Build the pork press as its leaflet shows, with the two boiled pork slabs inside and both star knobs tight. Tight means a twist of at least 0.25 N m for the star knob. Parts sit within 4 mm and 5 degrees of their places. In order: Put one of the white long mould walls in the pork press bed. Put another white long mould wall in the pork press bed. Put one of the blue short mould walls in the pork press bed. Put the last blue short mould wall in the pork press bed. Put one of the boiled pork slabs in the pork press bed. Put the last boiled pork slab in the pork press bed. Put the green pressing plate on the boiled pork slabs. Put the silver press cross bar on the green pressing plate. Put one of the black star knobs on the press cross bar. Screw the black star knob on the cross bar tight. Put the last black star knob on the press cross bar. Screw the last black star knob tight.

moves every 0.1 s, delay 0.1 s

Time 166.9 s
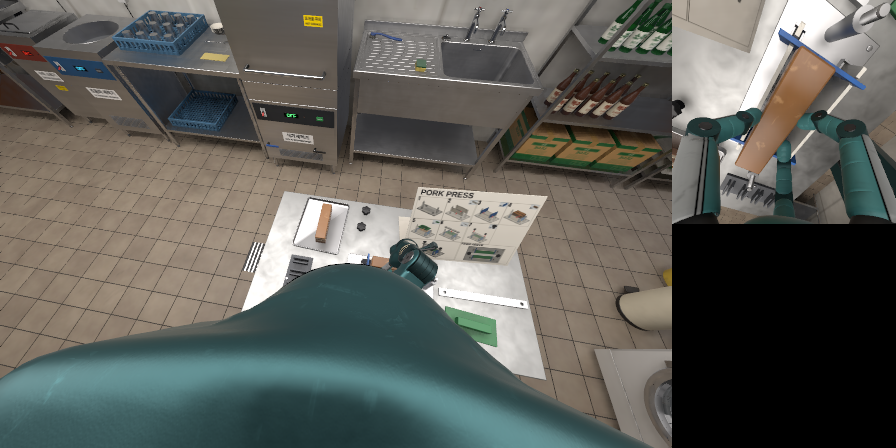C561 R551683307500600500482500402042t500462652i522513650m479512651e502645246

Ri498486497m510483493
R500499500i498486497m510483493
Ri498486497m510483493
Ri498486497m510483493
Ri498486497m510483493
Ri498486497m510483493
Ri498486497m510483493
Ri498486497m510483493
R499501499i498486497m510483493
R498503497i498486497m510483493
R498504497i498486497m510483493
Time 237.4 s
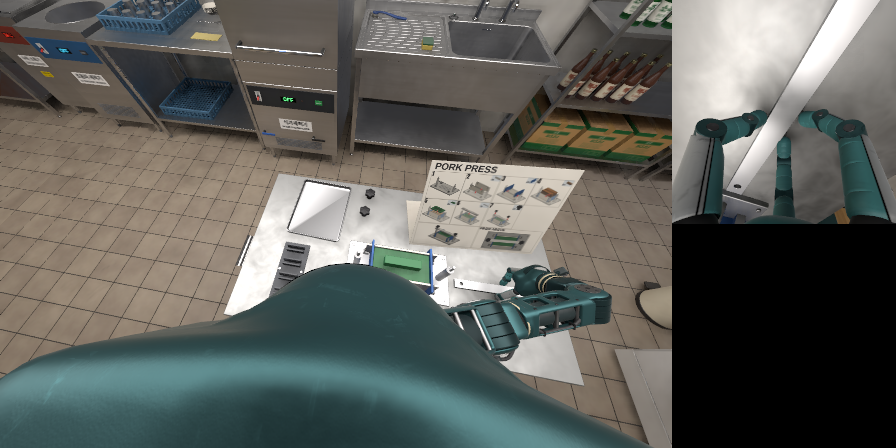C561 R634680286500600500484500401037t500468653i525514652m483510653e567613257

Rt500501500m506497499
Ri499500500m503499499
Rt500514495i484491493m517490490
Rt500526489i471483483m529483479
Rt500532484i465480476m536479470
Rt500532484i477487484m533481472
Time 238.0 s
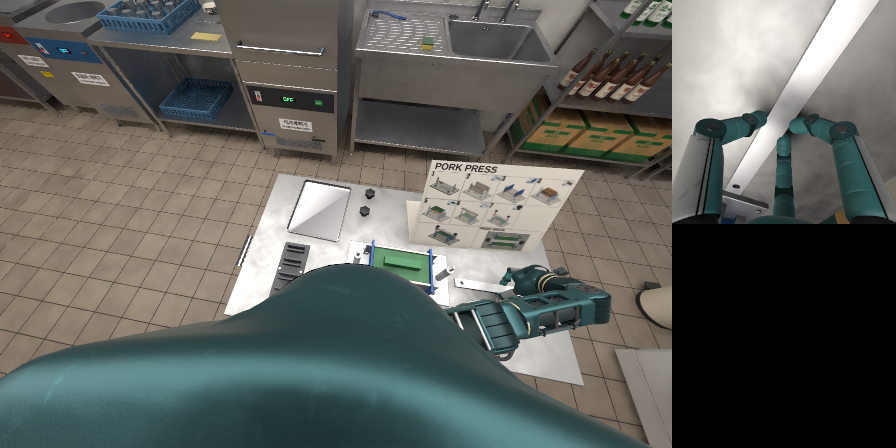C561 R634680286500600500484500401020t500467652i510506646m491505650e567613257

Rt500533484i484490489m527484477
Ri489492492m522485480
Ri489492493m522485481
Ri490491493m521484481
Ri490491493m521483481
Rt500535483i491490492m520483480
R500499501i491490492m520482480
R500497501i492489493m519481481
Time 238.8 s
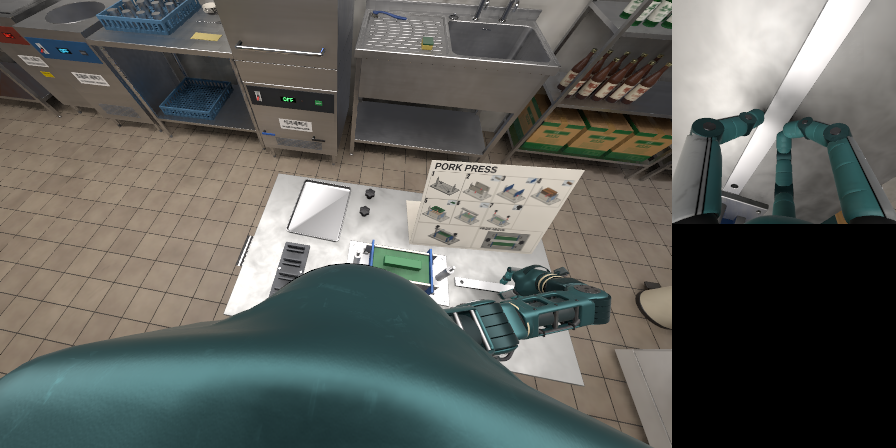C561 R634680286500600500484500401017t500465652i507504645m494504649e567613257

R500496501t500536483i492489493m519481481
R501495500i493489493m518481481
R500494500i493488493m518480481
R500495499i494488493m518480481
Rt500536482i495488493m517480481
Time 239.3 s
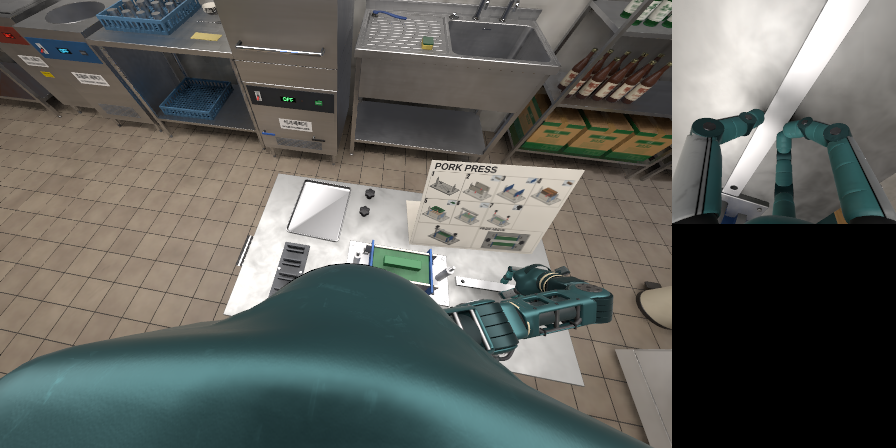C561 R634678286500600500484500401017t500466652i507504645m494504649e567613257

R500498500i495488494m517479482
Ri496488494m516479482
Ri497488495m516479482
Ri497488495m515478482
Ri498488496m515478483
Ri499487496m514478483
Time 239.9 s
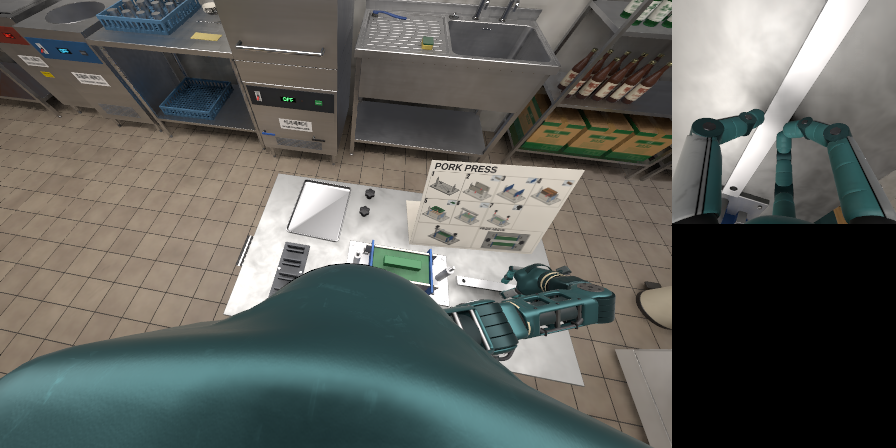C561 R634678286500600500484500401017t500466652i507504645m494504649e567613257

Ri499487496m514478483
Rt500537481i500487496m514477483
Ri500487496m513477483
Ri501487497m513477484
Ri502487497m512477484
Ri502486497m512477484
Ri503486497m512477484
Ri503486497m512477484
Ri504485498m512478485
Ri504485498m512478485
Rt500534485i482490486m526485476
hold
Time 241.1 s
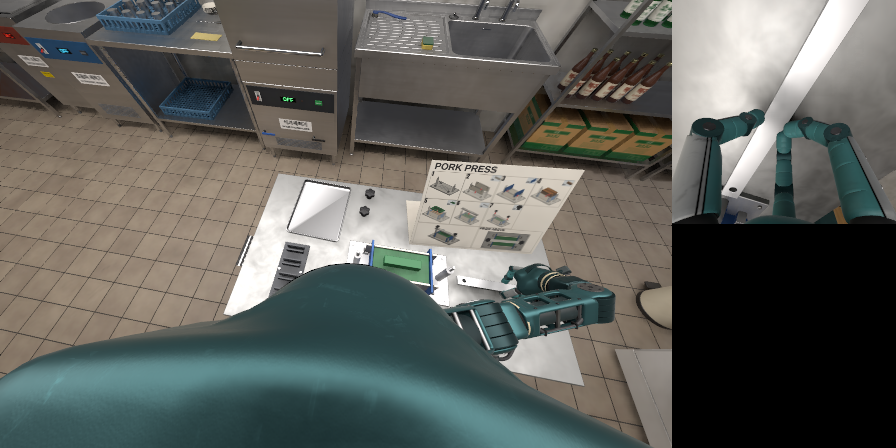C561 R634678286500600500484500401017t500466652i507504646m493504649e567613257

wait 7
Rt500535484i484490487
R500500500
R500502500
R500503500
R500502500
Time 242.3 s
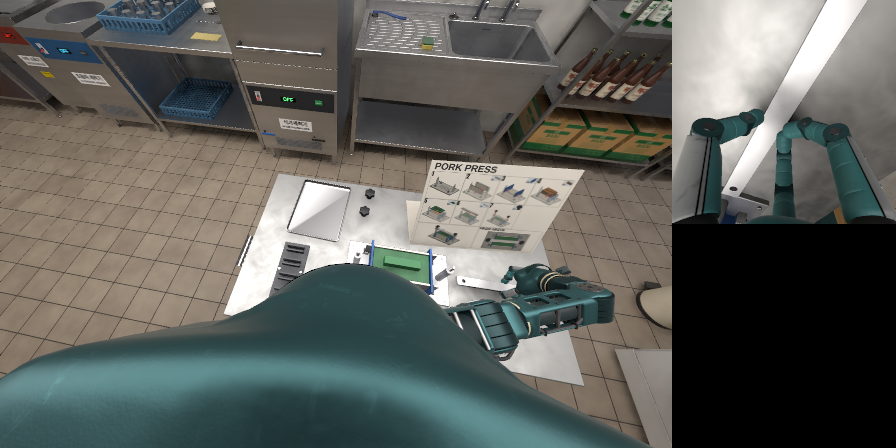C561 R634679286500600500484500401016t500465653i507504645m494503649e567613257

R500501500
R500501500
hold
hold
Ri485490487m524485477
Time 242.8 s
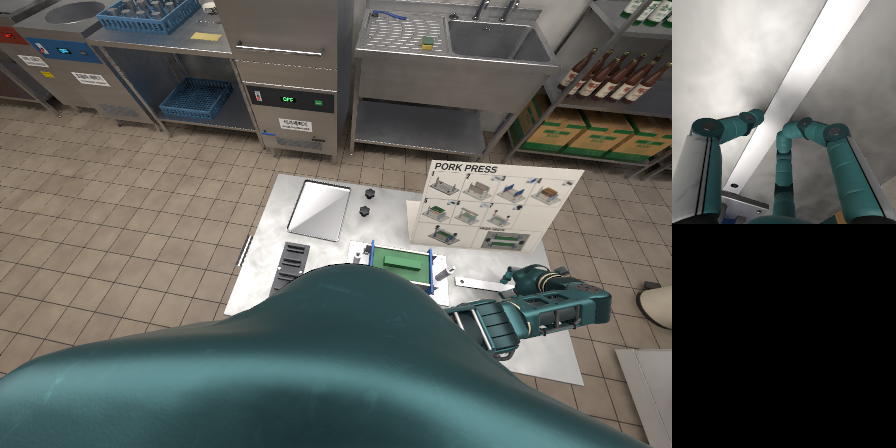C561 R634680286500600500484500401016t500465653i507504645m494503649e567613257

hold
Rt500515495i503501500m508495493
Rt500488500i508505499m492505500
Rt500483499m492505499
Rt500480498i508505498m492505499
R499501500t500494500i512507503m491505500
Rt500506500i511507506m487507503
Rt500511501i505503505m490506504
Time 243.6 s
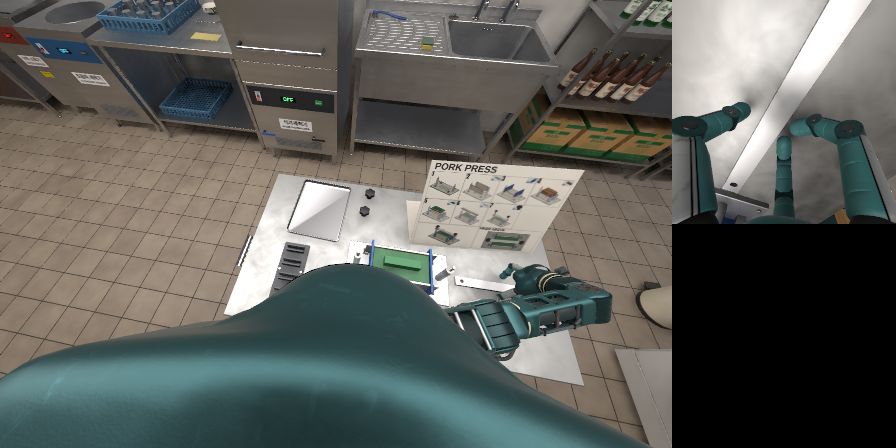C561 R634680286500600500484500401044t500448652i518511645m484509647e567613257

Rt500509501i501501504m494504504
Ri500500504
Rt500502500i501501503
hold
Rm500500501
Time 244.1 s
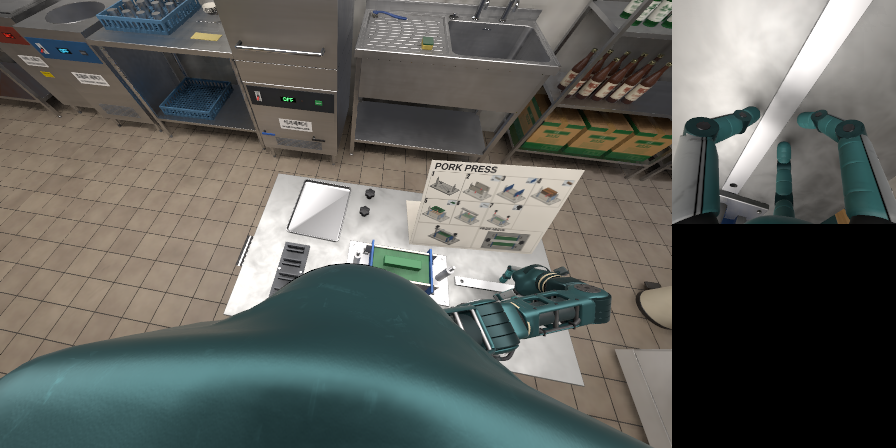C561 R634680286500600500484500401047t500459652i524514652m476514652e567613257

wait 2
R501500501m501500500
R503500503500501500500
R503500504m501499500
R502500504
R501501502
R500501501
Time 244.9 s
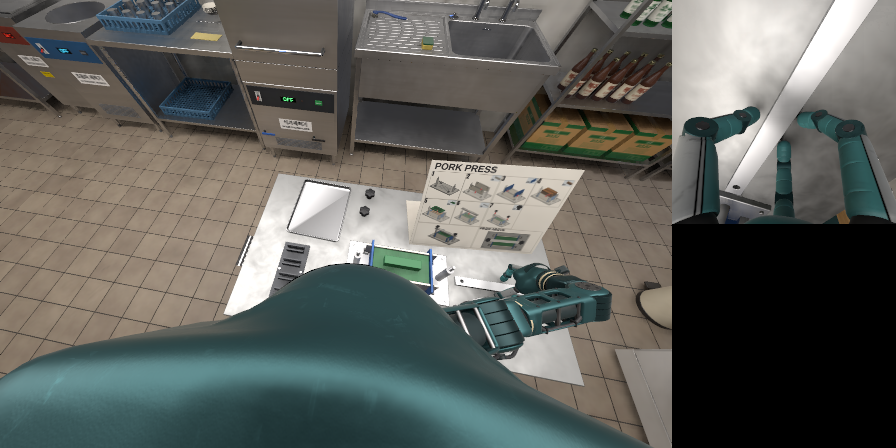C561 R635680288500600500483500401046t500459652i524514652m477513652e568611258

Rm499501500
hold
Rm498501500
Rm497502501
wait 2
Rt500515502m497502502
Rt500509504
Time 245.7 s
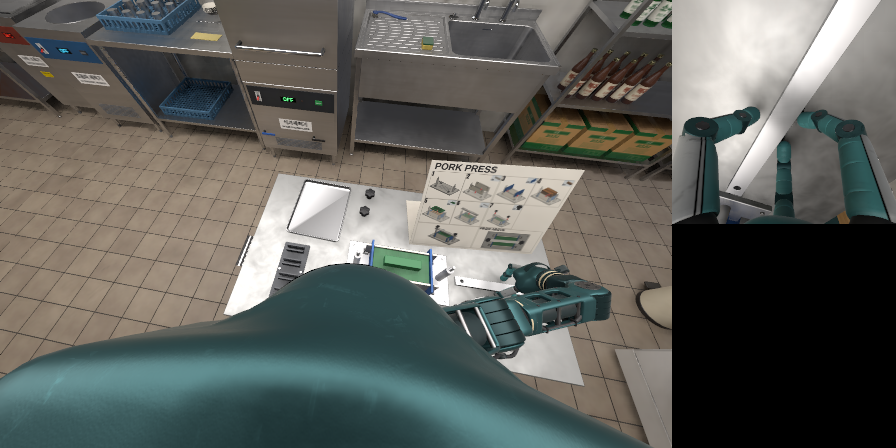C561 R635680288500600500483500401047t500460652i524514652m476514652e569611258

Rt500510504
Rt500510503m501500500
Rt500511502m502499499
Rt500512502i500500501
Rt500516498m502499499
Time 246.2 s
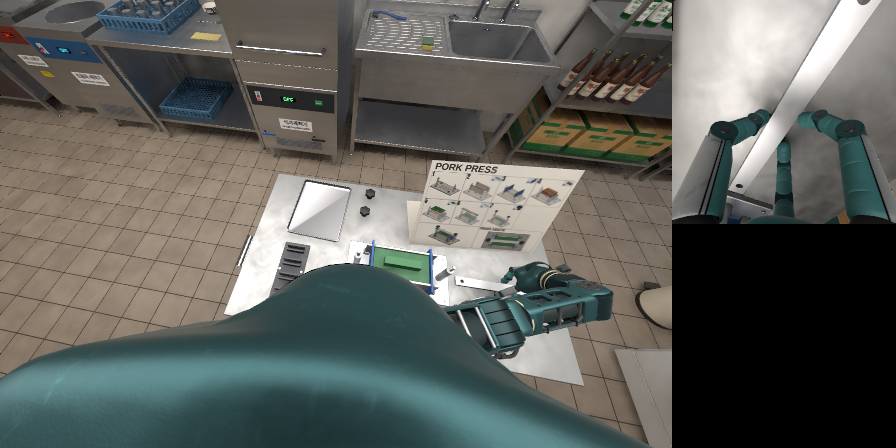C561 R636679288501600501483501401040t500472659i524514652m475515653e569611258

Rm503498498
Ri498499500m505497497
Rm506497497
Ri497498500m507496497
Ri496498499
Ri496498498m506496499
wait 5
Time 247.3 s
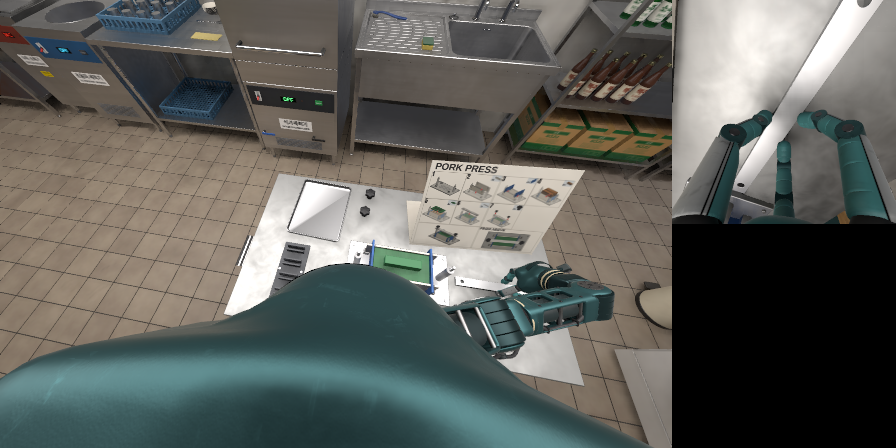C561 R636678288501600501483501401037t500474660i524514652m477513652e569611258

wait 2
Rt500507498i501500500m499500500
R499507497t500501500i500500501m501500500
Rt500499500i501500500m499500500
Rt500498500i501501500m499501500
Rt500498499i502501499m498501500
Rt500497499i503502500m497502500
Rt500495496i509505500m491505500
Rt500489493i512507500m484509500
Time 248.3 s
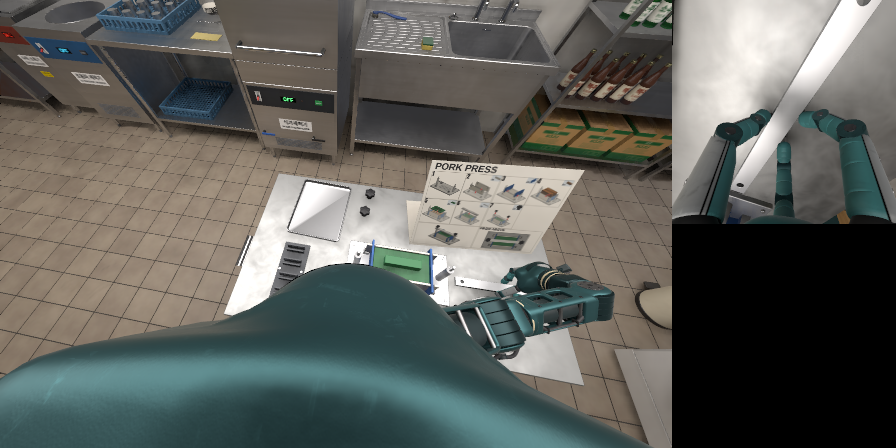C561 R636679288500600501483501401041t500472659i526515652m475515652e569611258

Rt500488492i510506500m488507500
Rt500491493i505503500m494503500
Rt500497496i501500500m501500500
Rt500504502i500500501m502499501
Rt500506504
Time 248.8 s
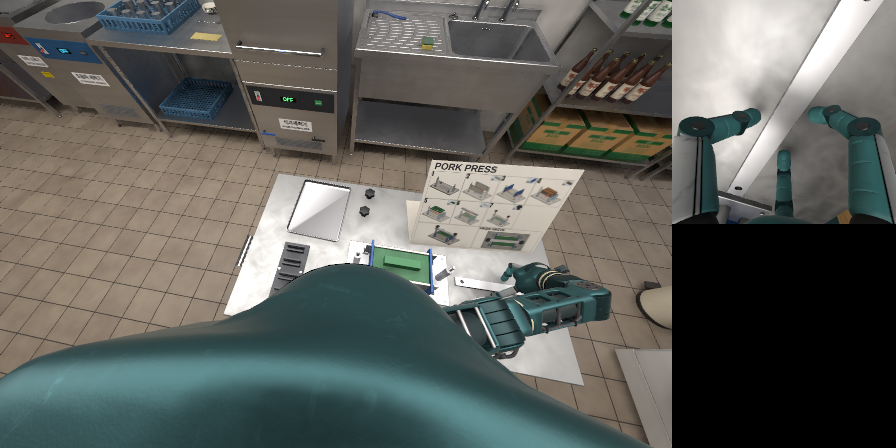C561 R635680288500600500483500401065t500461649i535520652m463521652e569611258

hold
Rt500503501
hold
hold
Ri499500500m502499500
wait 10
Ri499499500
Rm501499499
hold
hold
Ri497498500m502499500
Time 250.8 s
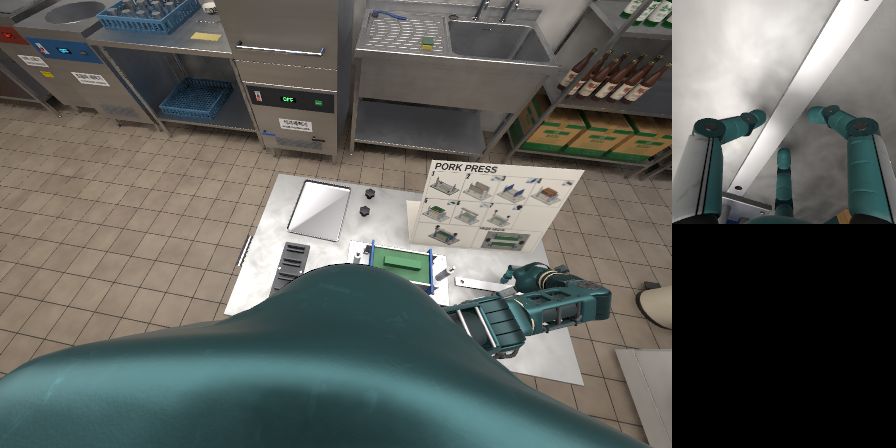C561 R635680288500600500483500401058t500467653i535520653m466520652e569611258

Ri495497500m504498501
hold
Ri495497500m504498500
Rt500504499i495497499m505497499
Rt500514495i484491494m516491494
Rt500520493i477487490m523486490
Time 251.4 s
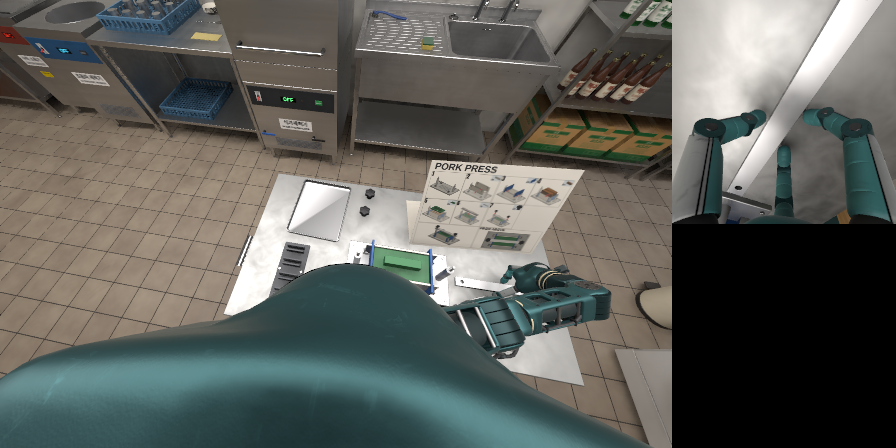C561 R635680288500600500483500401048t500469652i528516652m471517652e569611258

Rt500496501i502501501m498501501
R500499500t500493502i508505503m493504503
Rt500493502i511506504m490506504
Rt500496501
Ri502501501m498501501
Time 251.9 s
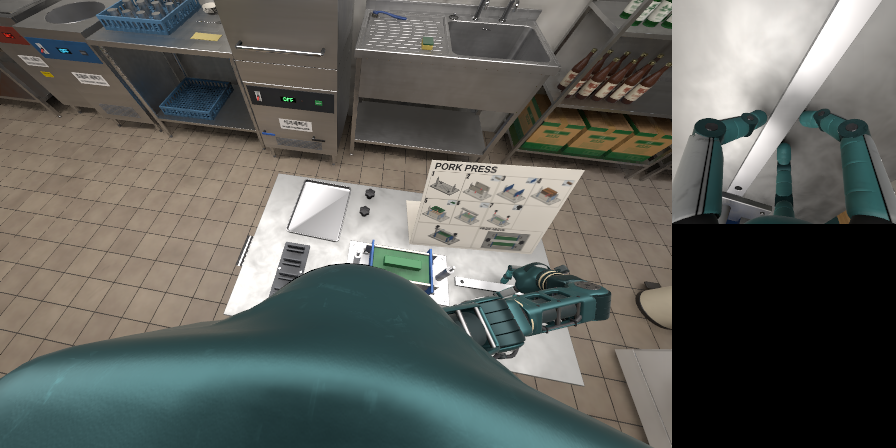C561 R635680288500600500483500401049t500466653i528516652m472516652e569611258

hold
Rt500501500
Rt500502500m501500500
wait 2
Rt500506500i495497500m505497500
hold
Rt500506500m505497500
R499501500t500501500i495497500m505497500
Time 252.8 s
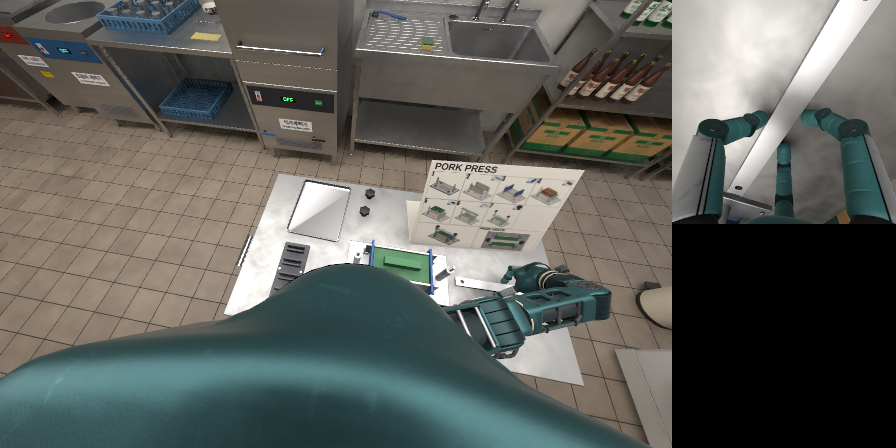C561 R635680288500600500483500401042t500471653i525515653m475515653e568611258

Rt500500499i495497499m505497499
Ri499499499m505497499
Rm506497499
Rm505497500
Rt500501500
Rm505497500
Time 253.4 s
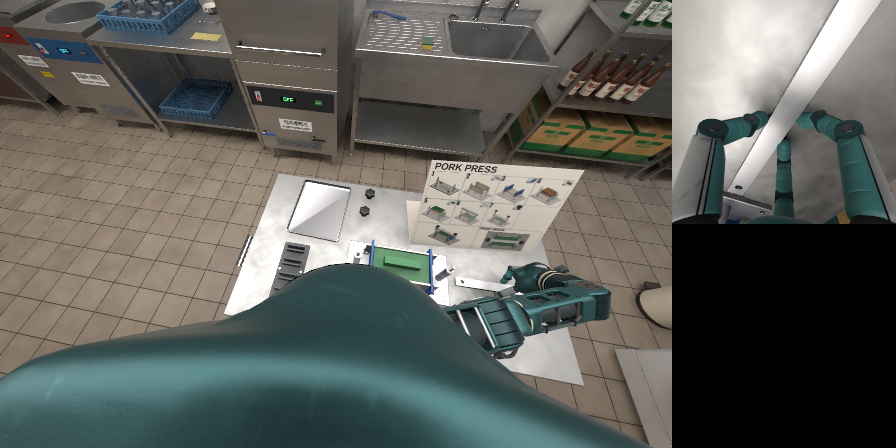C561 R635680288500600500483500401037t500470653i523513652m479512653e568611258

Rm506497499
Rm506496499
Rm507496499
hold
Rm507496499
Rm507496498
Rm508496498
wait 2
Rt500505498i497498499m506496497
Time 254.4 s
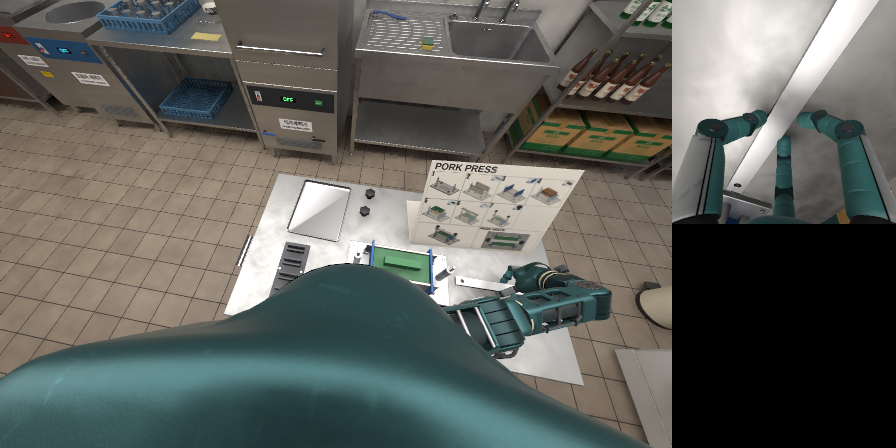C561 R635679288500600500483500401035t500468653i523513652m484509654e569611258

Rt500511497i491495497m512493494
Rt500516494i485492493m518490489
Rt500516494i486492493m519489489
Rt500516494i491495496
Ri494497497m517490490
Ri496497499m516490491
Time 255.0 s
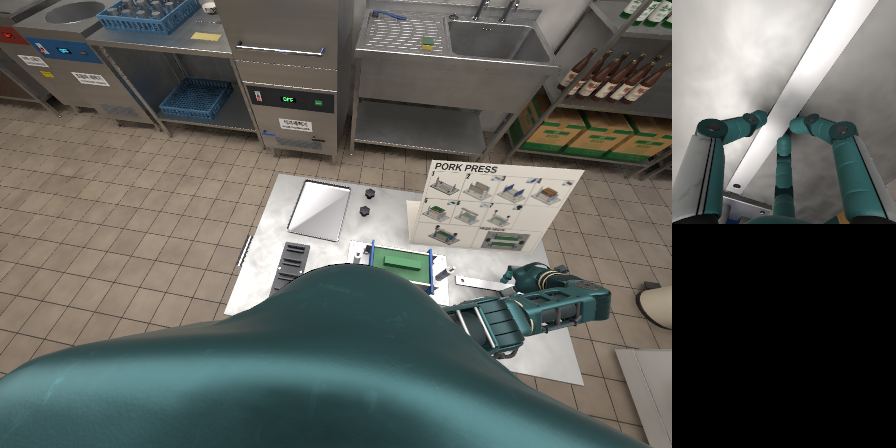C561 R635680288500600500483500401026t500469653i514508649m487508652e568611258

hold
Rm515490491
Ri496497498m515489491
Ri496497498m515489491
Ri496496498m514489491
Ri496496498m514488491
Ri497496498m514488491
Ri497496498m514488491
Ri497496498m514487491
Ri497496498m513487491
Ri497496498m513487491
R500500500i497495498m513487491
R500499500i498495498m513486491
R500497500i498495498m513486491
R500495500i498495499m513486491
R500494500i498495499m512486491
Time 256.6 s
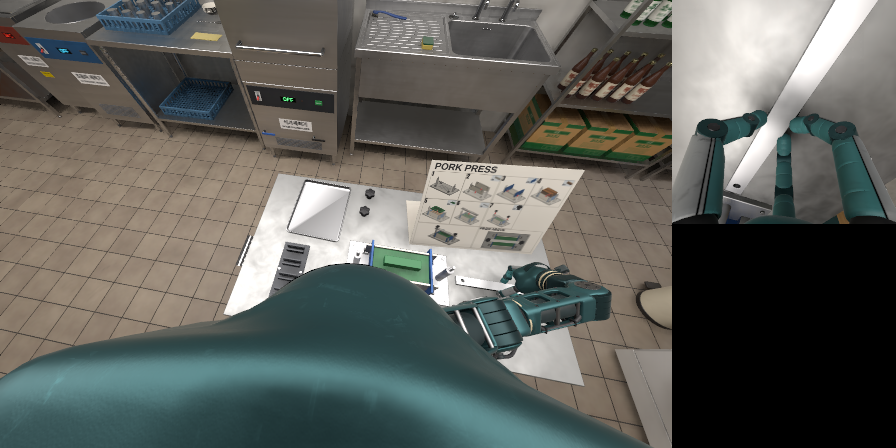C561 R635679288500600500483500401025t500469653i514508649m487508652e568612258

R500493500i499495499m512486491
R500493500i498495498m512486491
R500492500i499495498m512486491
R500494501i499495498m512485491
Ri500495499m512485491
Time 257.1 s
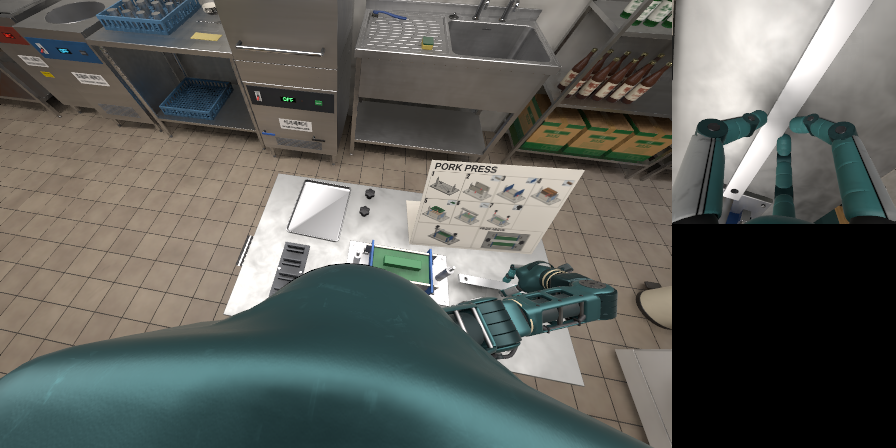C561 R635676288500600500483500401025t500469653i514508649m487508652e567612258

Ri500496499m512485491
Ri501496500m511485491
Ri501496500m511485491
Ri501496500m511485491
Rt500517493i501496499m511485491
Ri501495499m511485491
Ri502495499m511485491
Ri502495500m511485491
Ri502495500m511485491
Ri502495500m511485491
Ri502495500m511485491
R498499500i502495500m511485491
R497499500i503495500m511485491
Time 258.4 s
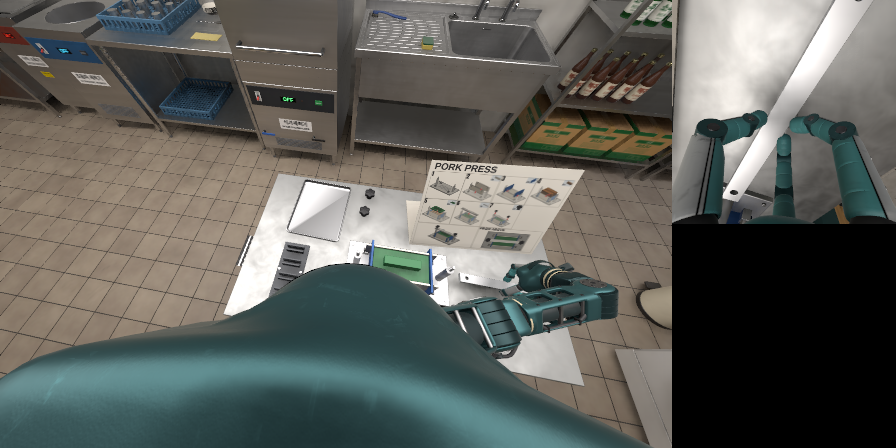C561 R635676288500600500483500401025t500469653i514508649m487508652e567612258

R494499500i503495500m511485491
R493499501500500501500i503494500m511485491
R490500502i503494500m511485491
R490500502i503494500m511485491
R489501502500500501500i503494500m511486491
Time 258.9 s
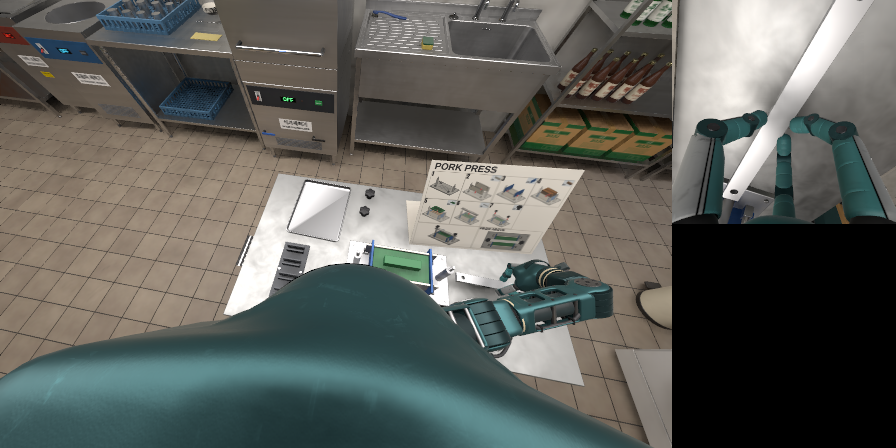C561 R631676288499600500483499401025t500469653i515508649m487508652e564616258

R489501502t499518493i503494500m511486491
R490501502501500501500t499518493i504494500m511486491
R491501501t499518493i504494500m512486491
R494501500500500501500t499518493i504494500m512486491
R497501500500500502500t499518493i504494500m512486491
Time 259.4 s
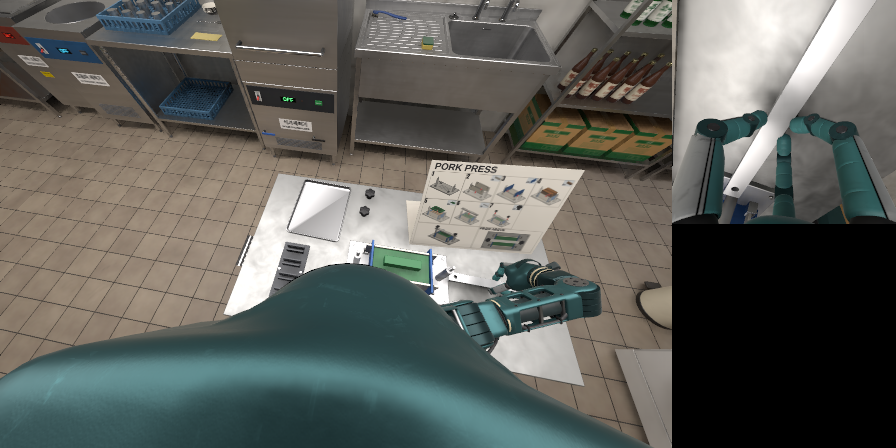C561 R627677289498600500483500401025t500469653i515508649m487508652e560620258

R499501500t499518493i504494501m512486491
R500501500t499518493i504494501m512486491
Rt499518493i504494501m512486491
R500501499t499518493i504494501m512486491
Rt499518493i504494500m512486491
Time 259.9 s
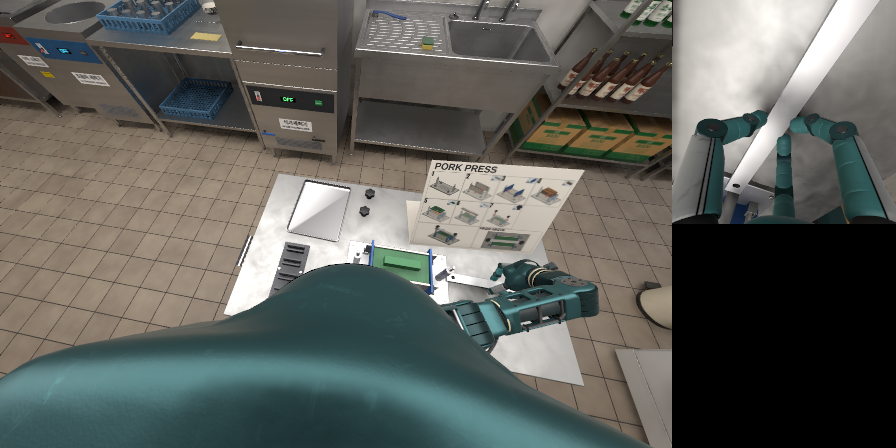C561 R626678289497600500483500401026t500469653i515509649m487508652e561619258

Rt499518493i503494500m512486491
Rt499518493i503494500m512486491
Rt499518493i503494500m512486491
Rt499518493i503494500m512486491
Rt499518493i503494500m512486491
Rt499518493i503494500m512486491
Rt500509497i502497500m506493496
Rt500499500m501500500
Ri501501500m499500500
Rt500499500i502501500m499501500
Rt500499499i503502500m498501499
Rt500498499m498501499
Rt500495500i508504502m490505500
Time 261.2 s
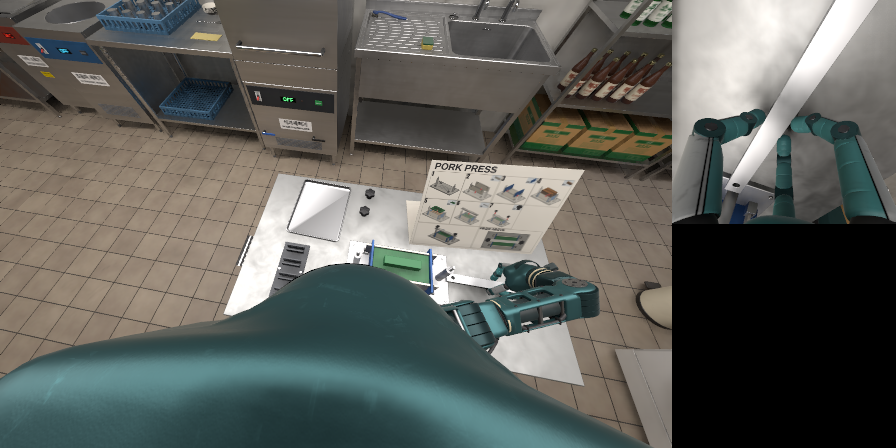C561 R626678289496600500483500401031t500466653i517510649m485509652e561619258

Rt500496500i509505503m484509500
Rt500499500i509505503m487508500
Rt500503500m493504500
Rt500504500i503502501m499501500
Rt500504500
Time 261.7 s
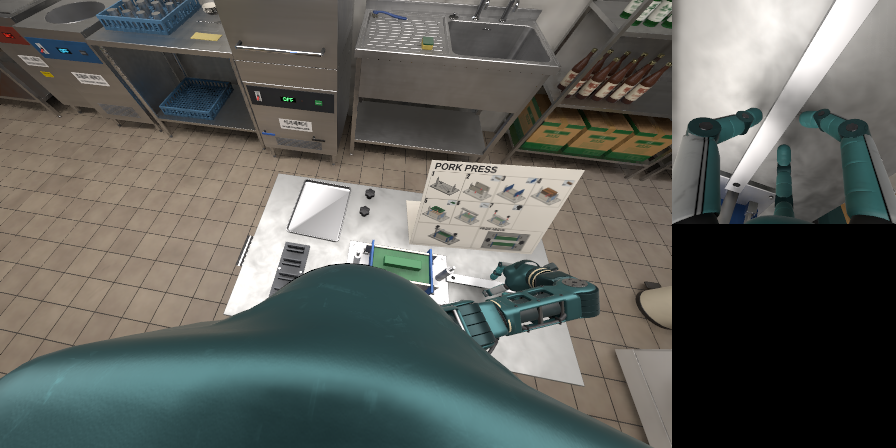C561 R626678289496600500483500401051t500464652i527515652m471517652e561619258

hold
hold
Rt500501500
hold
Rt500502500
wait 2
R500501501
R501501502
R502501502500501499500
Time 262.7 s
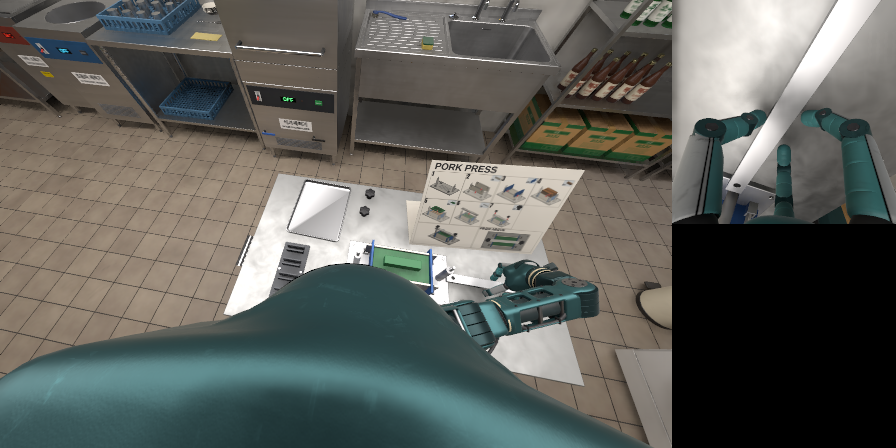C561 R627679289496600500483500401048t500468653i527516652m471517652e561619258

R502501502
R501502501t500499500
hold
hold
R500500500
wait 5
Rt500505500i496498500m504498500
hold
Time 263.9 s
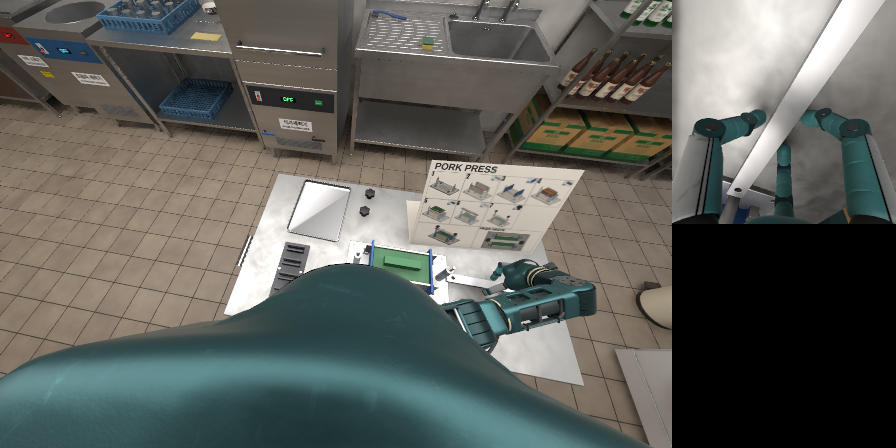C561 R627679290497600500482500402049t500467653i527516652m471517652e561619258

Rt500505500m504498500
Rt500505500i496498500m504498500
Rt500500499i496498500m504498500
Ri501500500m504498500
R500500500t500500499m504497500
Rm505497500
Rt500500501m505497500
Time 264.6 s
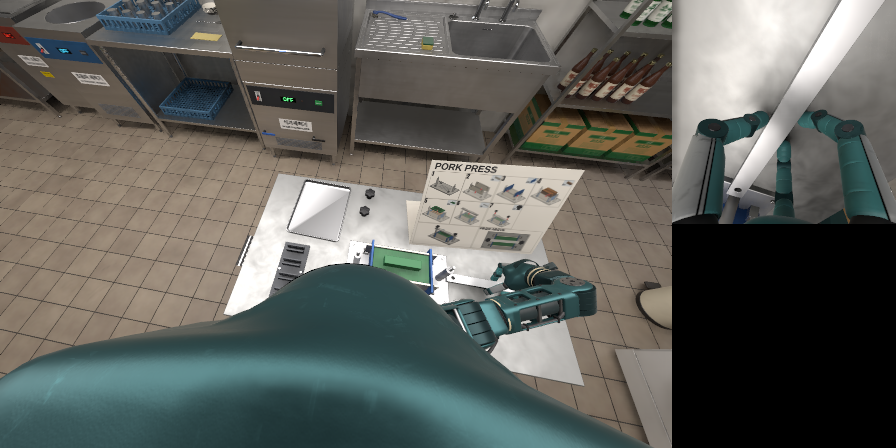C561 R627679290497600500482500402039t500470652i525514652m478513653e561619258

Rm506497499
Rm506496499
Rt500507497i493496497m508495496
Rt500514494i485491494m514492492
Rt500520491i480488490m519489488
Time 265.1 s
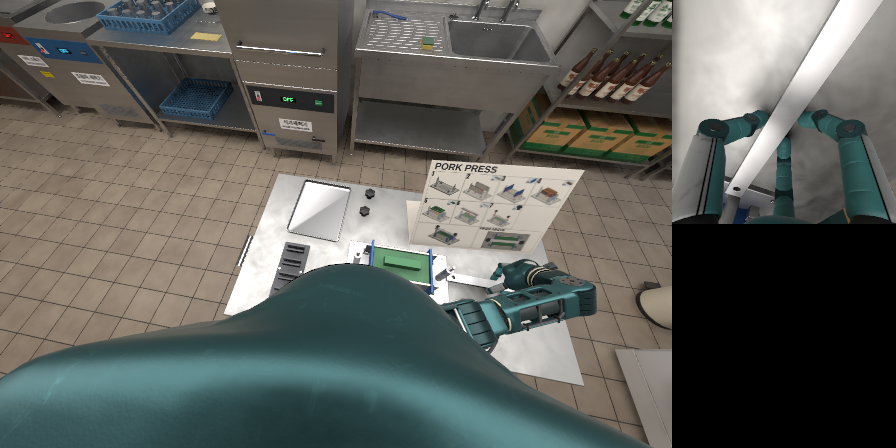C561 R627679290497600500482500402032t500471653i520511650m482510652e561619258

Rt500519492i486492493
Ri489493495m516490491
Rt500519493i492494496m513491493
Ri492494497m513491494
Ri492494496m512490493
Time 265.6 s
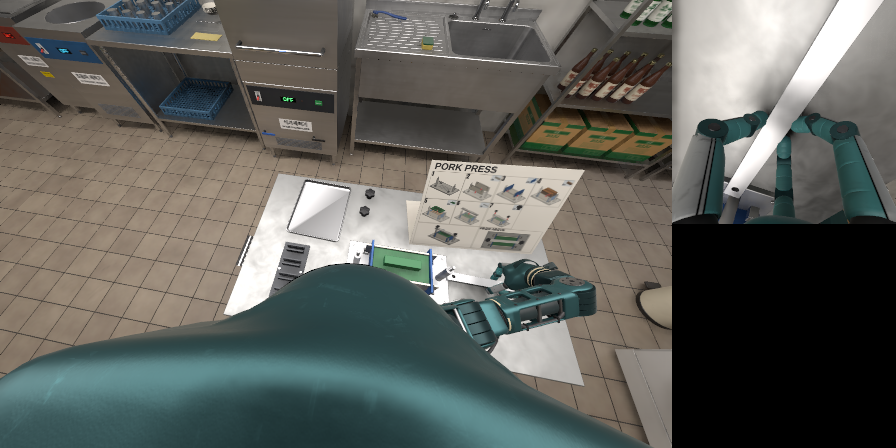C561 R627679290497600500482500402027t500470653i516509649m485509651e561619258

Ri493493496m512490493
Ri493493495m512489492
Ri493492495m512489492
Ri493492496m511488493
Rt500520492i494492496m511488493
Ri494492496m510488493
Ri494491496m510487493
Ri494491496m510487493
Ri495491496m509486493
R500499500i495490496m509486493
R500498500i495490496m509486493
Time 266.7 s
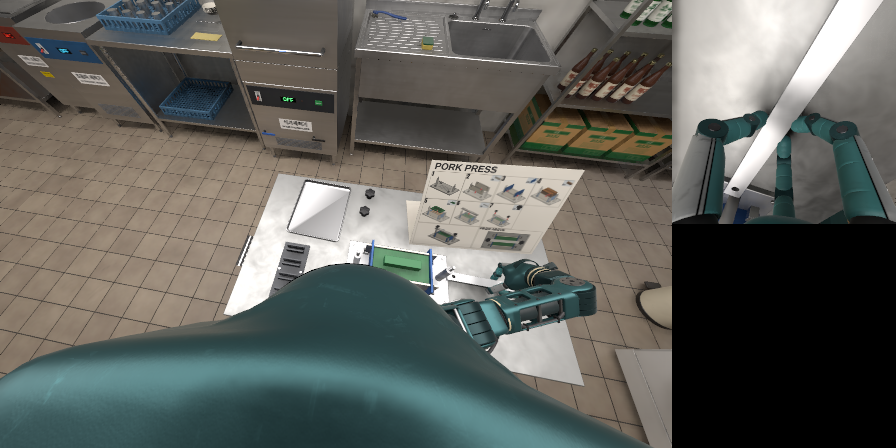C561 R627679290497600500482500402027t500470653i516509649m485508651e561619258

R500497500i496490496m508486493
R500495500i496490496m508486493
R501494500i496490497m508486494
R502492499500500499500i497490497m507486494
R502492499i497490497m507485494
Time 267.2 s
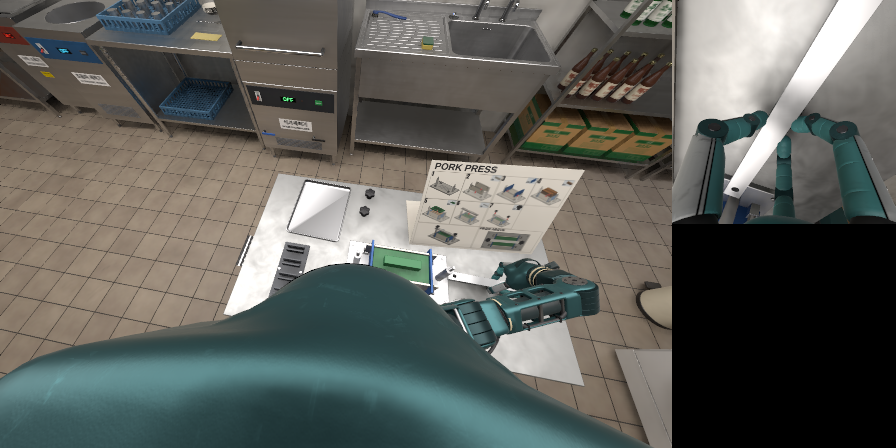C561 R628677290498600500482500402027t500470653i516509649m485509651e561619258

R502490499500500499500i497489497m507485494
R502491500500500499500t500521491i497489496m507485494
R502492500i497489496m507486494
R501495500499500499500i498489496m507486494
Ri498489497m507486494
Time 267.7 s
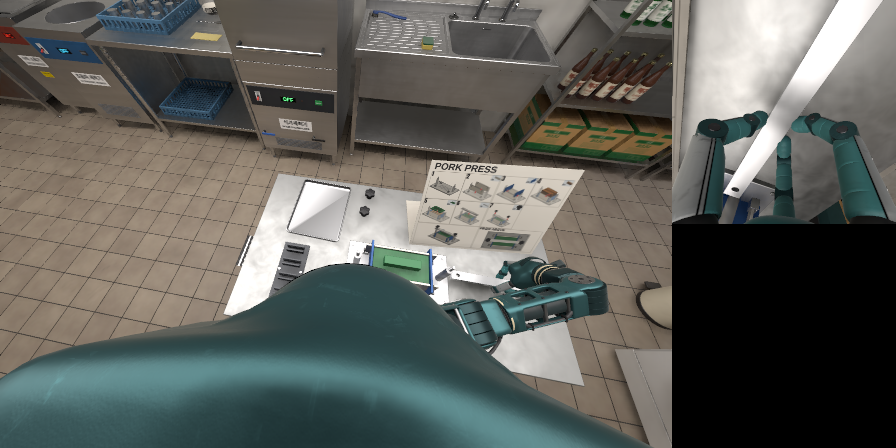C561 R629674290499600500482499402027t500470653i516509649m485509651e562618258

Ri498488497m507486494
Ri499488497m507486494
Ri498488497m507486494
Ri498488497m507486494
Ri498488497m507486494
Ri498488497m507486494
Ri499488497m507486494
Ri499488497m507486494
Ri499488497m507486494
Ri499488497m507486494
Ri499488497m507486494
R500497500i499488497m507486494
R500490500i499488497m507486494e500492500
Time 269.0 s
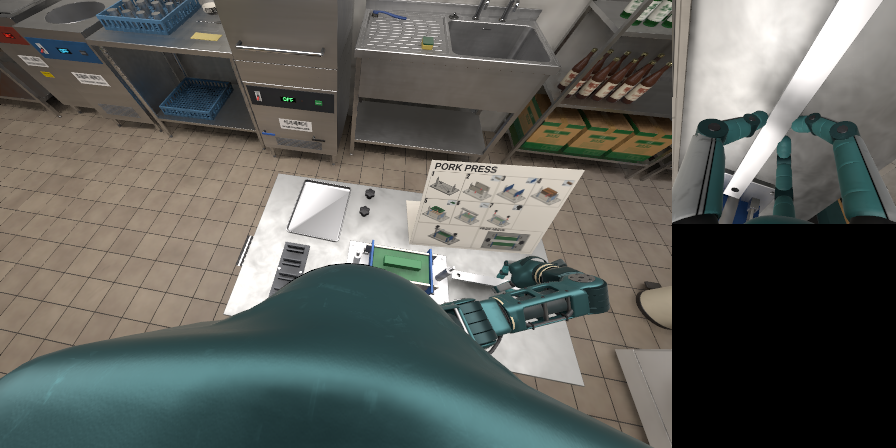C561 R629674290499600499482499402027t500470653i516509649m485509651e561618258

R500481500i499488497m507486494e500484500
R499474500i499488497m507486494e500478500
R499472500i499488497m507486494e500477500
R499475500i499488497m507486494e500477500
R500476500i499488497m507486494e500477500
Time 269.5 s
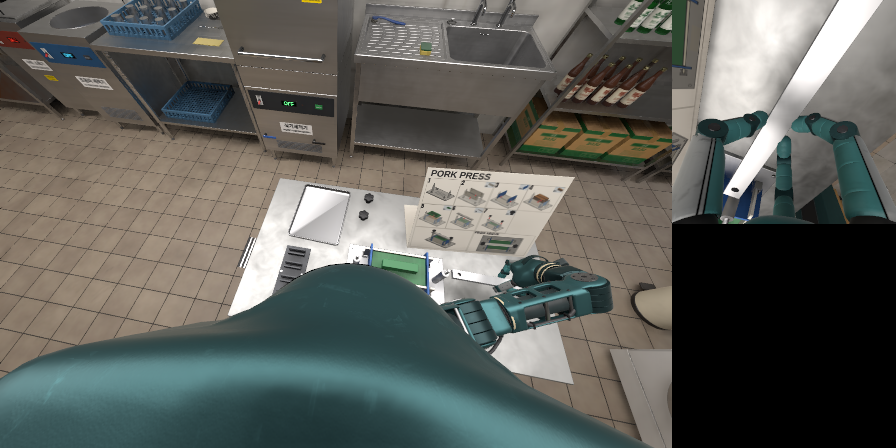C561 R629672290499600499482499402027t500470653i516509649m485509651e562618258

R500479500i499488497m507486494e500478500
R500484500i499488497m507486494e500480500
Ri499488497m507486494
Ri499488497m507486494
Ri499488497m507486494
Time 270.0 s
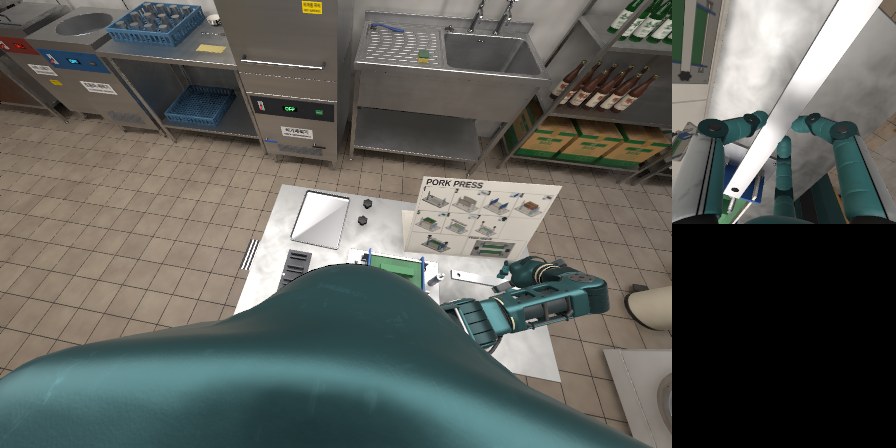C561 R629674290499600499482499402027t500470653i516509649m485509651e561619258

Ri499488497m507486494
Ri499488497m507486494
R500497500i499488497m507486494
R499492500i499488497m507486494
R499485501i499488497m507486494
R499479501i499488497m507486494
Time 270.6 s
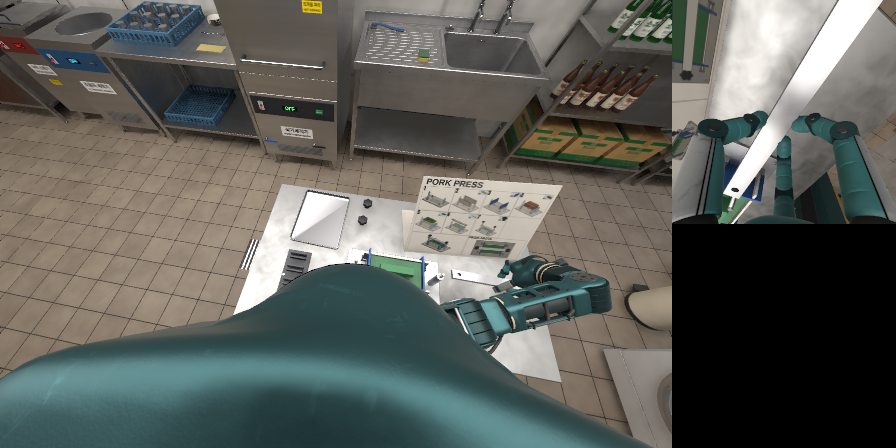C561 R628671290499600499482499402027t500470653i516509649m485509651e561619258

R497476501i499488497m507486494
R492476501501500500500i499488497m507486494
R485481502i499488497m507486494
R480488503i499488497m507486494
R476494503i499488497m507486494
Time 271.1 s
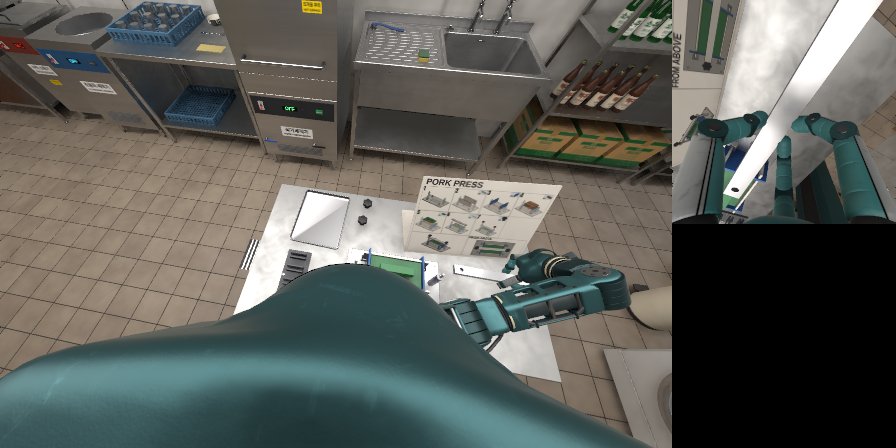C561 R623661291500600500482500402027t500470653i516509649m485509651e558621259

R475497503500500500500i499488497m507486494
R475499503i499488497m507486494
R475500503i499488497m507486494
R475500503i499488497m507486494
R475499503i499488497m507486494
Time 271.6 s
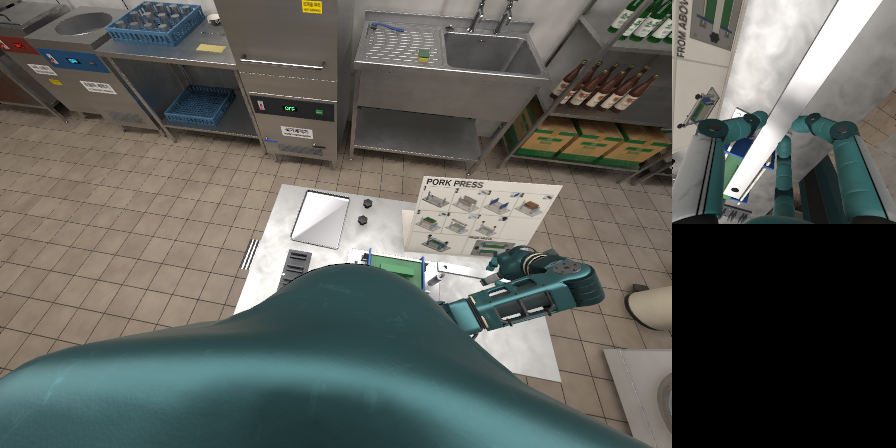C561 R611661292500600500482500402027t500470653i516509649m485509651e549629258

R475499503501500500500i499488497m507486494
R474499503i499488497m507486494
R473500503i499488497m507486494
R474499504i499488497m507486494
R474499504i499488497m507486494
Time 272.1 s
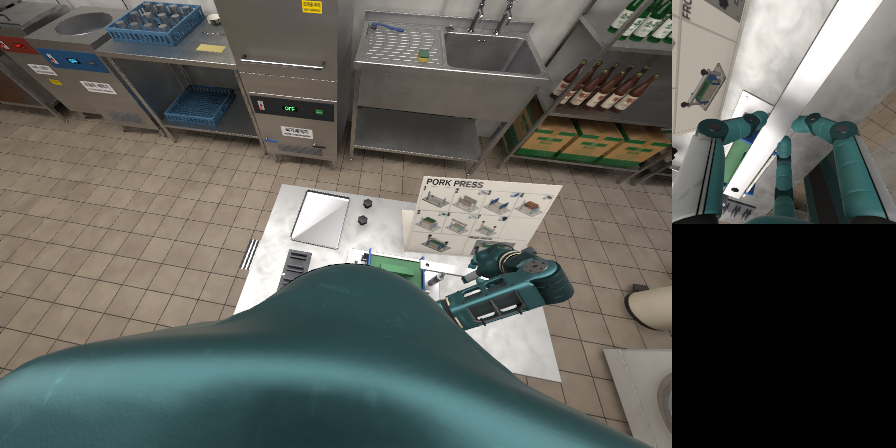C561 R598661294500600501482501402027t500470653i516509649m485509651e539635258

R474499503500499500500i499488497m507486494
R473499502i499488497m507486494
R473499503i499488497m507486495
R474499504501500500500i499488497m507486494
R475499504i499488497m507486494
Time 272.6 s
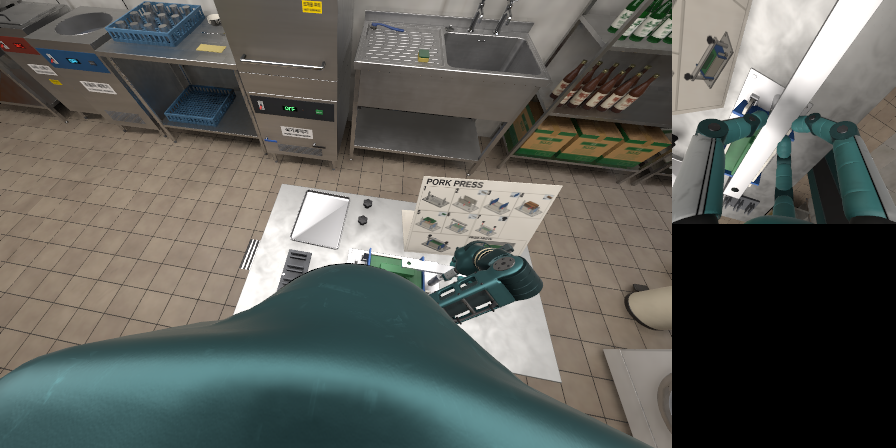C561 R584661296501600501483501401027t500470652i516509649m485509651e530639257

R474499505i499488497m507486494
R474499504500500500500i499488497m507486494
R474499504i499488497m507486494
R475499503i499488497m507486494
R476499503i499488497m507486494
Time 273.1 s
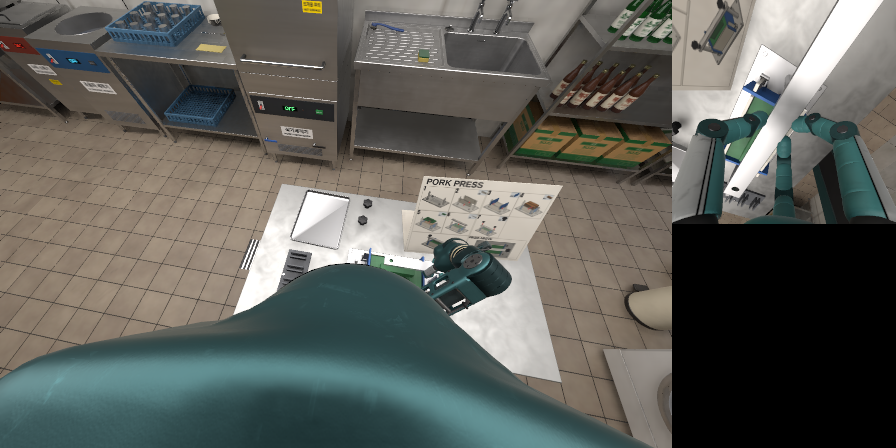C561 R571661298501600502483502401027t500470652i516509649m485509651e520642255

R475499503i499488497m507486494
R475499503501500500500i499488497m507486494
R474500504i499488497m507486494
R474500504i499488497m507486494
R474500503500500500500i499488497m507486494
